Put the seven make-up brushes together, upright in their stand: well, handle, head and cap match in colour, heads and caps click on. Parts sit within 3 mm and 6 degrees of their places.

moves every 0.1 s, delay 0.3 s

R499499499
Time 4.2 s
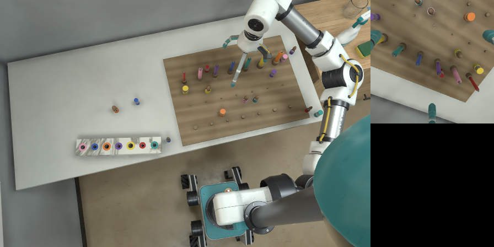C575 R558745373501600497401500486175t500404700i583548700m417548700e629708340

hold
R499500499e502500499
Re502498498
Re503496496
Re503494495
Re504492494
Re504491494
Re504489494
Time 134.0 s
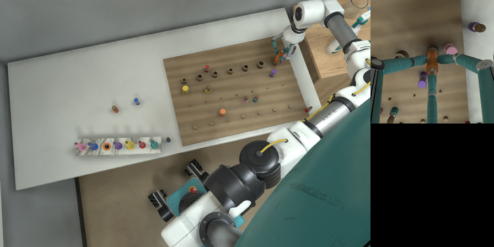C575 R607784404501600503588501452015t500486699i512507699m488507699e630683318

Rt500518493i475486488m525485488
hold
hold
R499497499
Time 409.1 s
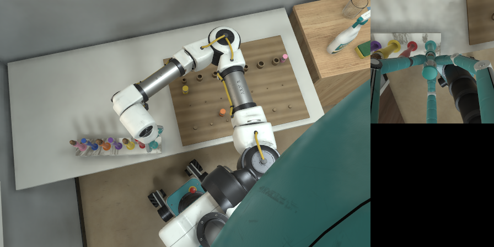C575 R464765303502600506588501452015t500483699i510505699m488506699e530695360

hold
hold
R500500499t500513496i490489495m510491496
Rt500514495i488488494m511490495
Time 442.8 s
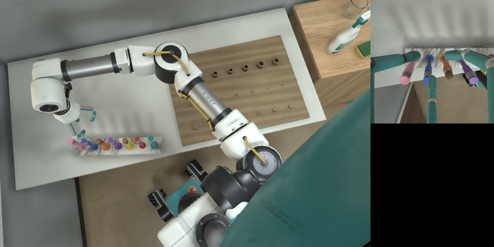C575 R406753320500600503587502450046t500471700i526515700m474514700e497686346

R559500525500502499500
R560499519500502499500
R562499511500502499500
R562499506
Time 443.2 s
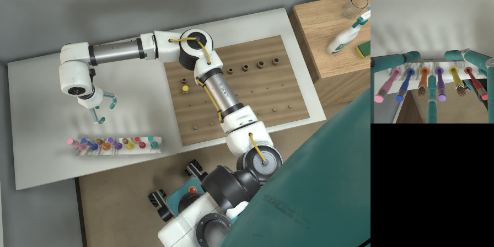C575 R424753332500600503585502448046t500471700i526515700m474514700e516687356

R562499503500502499500
R561499503500502499500
R560498502500502499500
R560498502500502499500
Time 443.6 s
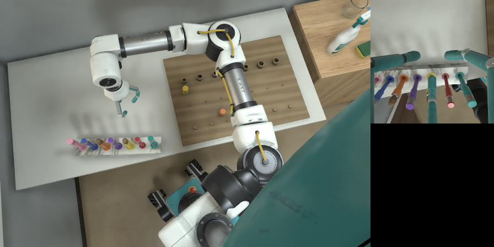C575 R446754336500600503584502446046t500471700i526515700m474514700e537688361

R562498502
R564498503499502499500
R565498503499502499500
R564498502
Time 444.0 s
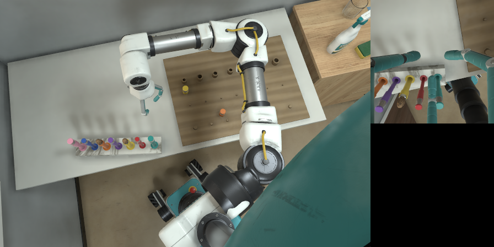C575 R467753337500600503583502444046t500471700i526515700m474514700e557688362

R563498502500502499500
R562498502500502499500
R563499502500502499500
R564500501500502499500
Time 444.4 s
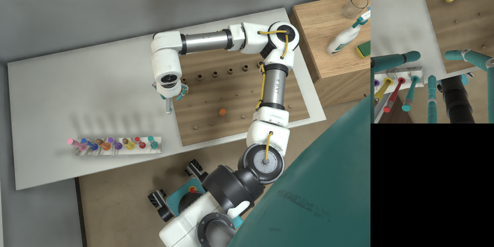C575 R489753338500600502582502443046t500471700i526515700m474514700e581688357

R564500502500502499500
R564500502500502499500
R563504503500502499500
R560511502500502499500
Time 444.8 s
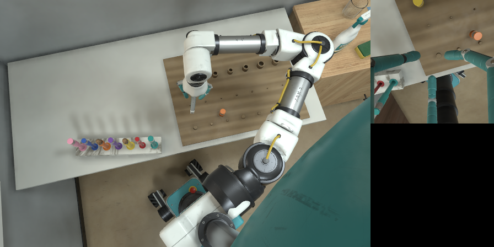C575 R511753338500600503580502441046t500471700i526515700m474514700e605687344

R550526502500502499500e549496446
R537539501500502499500
R521552500500502499500
R510557499500502500500
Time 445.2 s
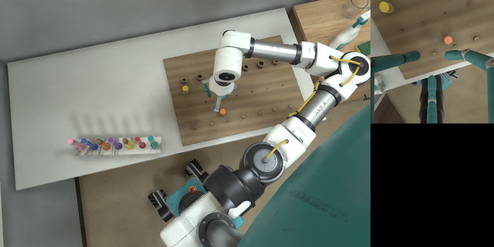C575 R533756339500600502579501439046t500471700i526515700m474514700e625685325

R503554498
R501547497
R500537497
R500527498
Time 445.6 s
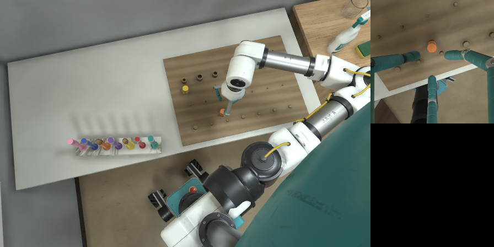C575 R540773340501600502577500437046t500471700i526515700m474514700e629685321

R500516498
hold
R499501498
hold
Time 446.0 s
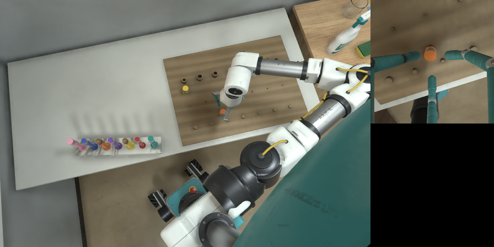C575 R541786339501600502577501436046t500471700i526515700m474514700e627686323

hold
hold
hold
R499498499
hold
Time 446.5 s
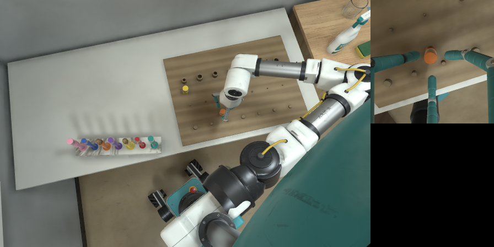C575 R540787339501600502577501436046t500471700i526515700m474514700e627686323

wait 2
R499501499
R498504499500500499500
R498508500
R498510500
R498511500
R499511499
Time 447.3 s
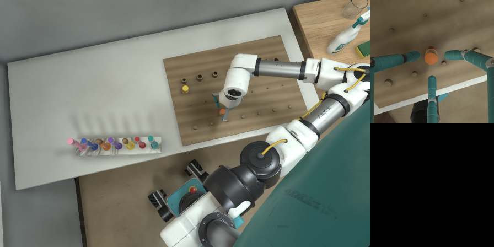C575 R540788339501600502577501436046t500471700i526515700m474514700e626687324

R499511500
R500511500
R500511499
R500511498
